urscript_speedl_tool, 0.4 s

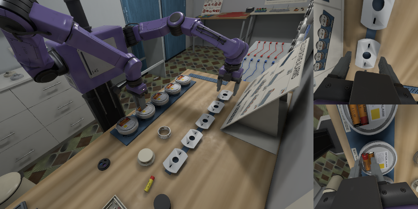R -135 425 542, 0 100 0, 75 0 -66, 26. L 310 442 612, 0 100 0, -76 0 65, 70. Base. Camera 485, -8 62 78, 99 13 0

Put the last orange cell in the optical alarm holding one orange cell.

speedl(in_tool([0.001, 0.000, -0.010, 0.00, 0.00, 0.00]), a=5) # right
rq_move(179) # right
speedl(in_tool([0.000, 0.000, 0.000, 0.00, 0.00, 0.00]), a=5) # left
rq_move(65) # left
set_base([0.000, 0.000, 0.000])
